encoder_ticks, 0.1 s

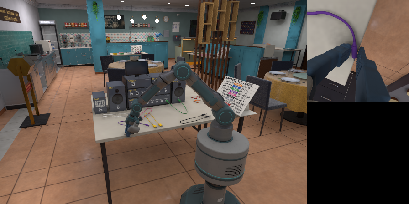R joints -75 39 96 -8 26 -16, 220 633 806, 14 29 -95, -98 -11 -18, 17. Torso joints 65. Base. Camera -974 705 1511, 91 -20 -36, -22 -98 -1
1199,2493,3143,1958,2344,1861,17,65,0,0,2048

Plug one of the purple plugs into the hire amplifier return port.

1201,2488,3155,1946,2335,1869,17,65,0,0,2048
